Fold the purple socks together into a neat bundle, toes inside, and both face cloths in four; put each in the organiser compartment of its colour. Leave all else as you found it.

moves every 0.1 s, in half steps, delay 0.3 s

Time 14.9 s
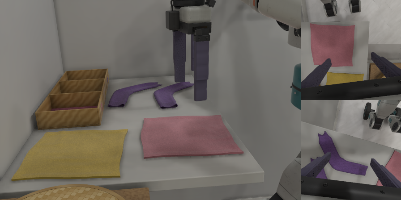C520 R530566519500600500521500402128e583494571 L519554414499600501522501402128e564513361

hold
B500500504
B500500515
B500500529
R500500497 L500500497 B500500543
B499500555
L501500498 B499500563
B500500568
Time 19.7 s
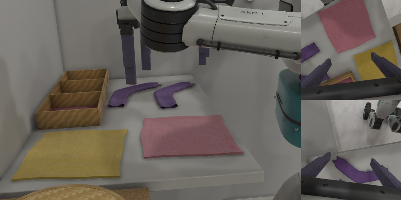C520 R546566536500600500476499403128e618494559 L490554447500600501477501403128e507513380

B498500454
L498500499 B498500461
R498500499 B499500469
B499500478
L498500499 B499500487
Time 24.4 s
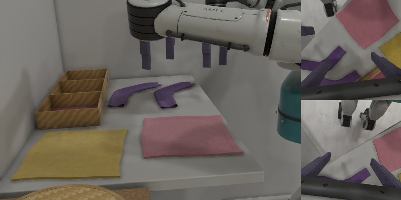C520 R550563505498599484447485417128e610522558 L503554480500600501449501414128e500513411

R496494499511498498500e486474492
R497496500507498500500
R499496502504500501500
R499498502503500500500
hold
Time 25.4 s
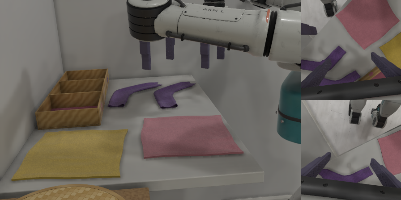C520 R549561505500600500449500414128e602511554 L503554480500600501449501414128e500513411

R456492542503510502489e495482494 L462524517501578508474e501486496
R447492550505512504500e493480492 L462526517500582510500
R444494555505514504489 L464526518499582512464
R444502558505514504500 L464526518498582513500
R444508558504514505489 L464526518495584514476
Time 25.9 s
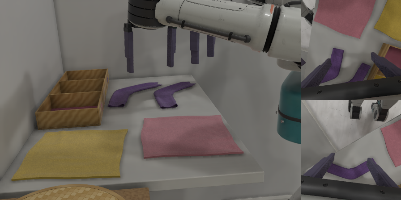C520 R540559513499600502442501418104e601510553 L495560484495600503411497455128e500508409

R444512555504516505500 L464526518494584515500
R444518555506516505489 L466526519492582514490e502504504
R445524554506514505500 L464526518491582516500
R446528552504514505489 L463524520491582516490
R447534550504514505500 L466528519488580516500
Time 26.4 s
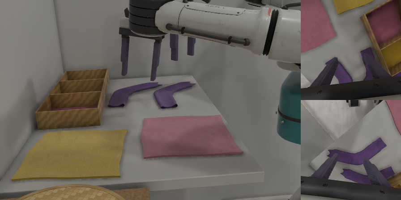C520 R524561529497600505431502427072e596509550 L486567490486599506407485534074e500512411

R448540549505514506490 L464528518487580518491
R448544549505514506500 L464528518485582516500
R450546547504514505492 L464526518484582518490e503508510
R456542542504512505500 L463526520484580518500e504504508
R464538535504510505496 L464524518482576517494
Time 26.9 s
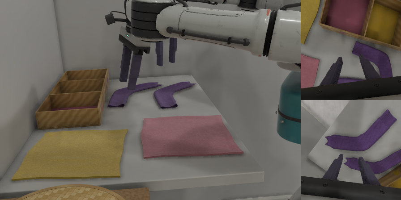C520 R510570543494599510422501438050e588513546 L476575496478597509461483590054e501515414

R471530526504508505500 L470520513482566517500
R478522519502506504500 L477514510486552515500
R489510512 L486506505494528508500
R496502502502502501500 L496502502499508502500
hold
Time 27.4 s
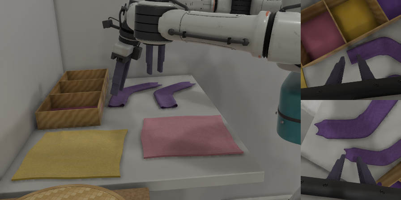C520 R500580553492599513416500446038e580518540 L468581500469595511530499595038e502517417

hold
R501530506502500501500 L504526505
R500558510503500502500 L507554510
R498562509 L504558511
R496546505502500501487 L502542507500500500487
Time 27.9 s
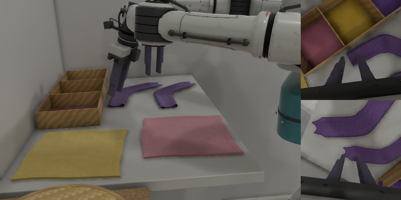C520 R499581554491599514415500447038e579519539 L467582501469594512538501593038e502518417

R496524499 L501522506
R494508495500500500475 L501508508500500500490
R494508495 L503508510
R494508495498500499490 L503508510
R495508496500500497493 L503508510
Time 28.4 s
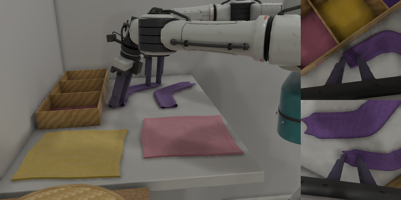C520 R498592555490598515415500447038e579525540 L468593503468594512538500593038e504524420

R492508494501500498494 L502508511
R490508493500498500494 L500508510500502500490
R491508496 L501508508500500500490
R496508499500500500492 L501508506498500499490
R500508500501500498495
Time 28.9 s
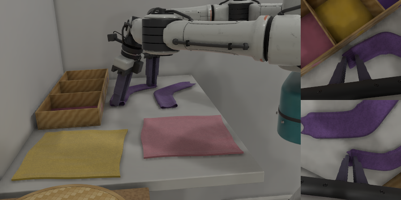C520 R496592554490598515415500447013e577525538 L468593506468594512538501593027e505525423

hold
L498508499500500500491
L498508499500500500491
L500508497498500499491
L500508497498500499493
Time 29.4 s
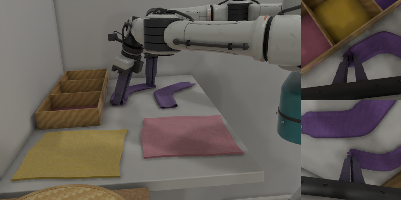C520 R495592553490598515416500446004e576525537 L469593507468594513538500592018e506525424

hold
L498508499497500500495
hold
hold
R500484500497500500500 L498484499504498498500
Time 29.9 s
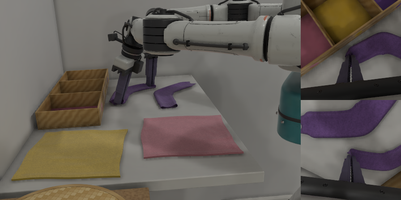C520 R495592553490598515416500447004e576525537 L469592507468594513538500592005e506525423

R500460503496498502500 L498460499509498494500e486476479
R502434501496496502500 L501436498512498494500e484464468
R502422497493496502500 L506426499514500495500
R504422498493494502500 L504424498515500494500
R503424500495494504500 L501422498513498492500
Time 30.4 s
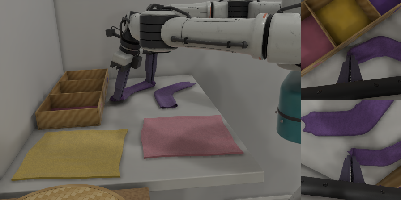C520 R495587554489598513416498446004e577523538 L468587507470594516537496593003e505522421

R504436498496496502500 L501434498512498494500
R503454500497498500500 L502452501509498494500
R501476498 L500476500
hold
L500500500502500501500
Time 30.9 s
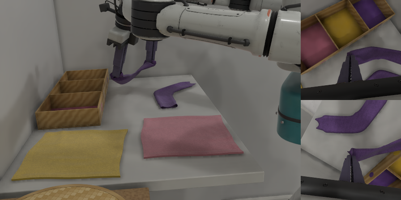C520 R496567553486599508419493442004e579514538 L469567506475593528536482592003e501514413

R499502502
R499502502499498502500
L500502500
R500500500500500500500
hold
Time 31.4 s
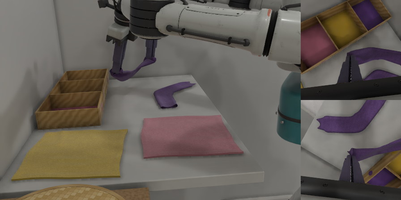C520 R496565553486599508419493442004e578512538 L469565506475592529535481592003e501513412

R504500501 L504500501498500499500
R524500508500498497500 L526500499496498495500
R545500514498496496500 L552498497493496492500e505486506
R560504513496496495500 L574500495488496489500
R570512510496494492500 L582506494487496488500
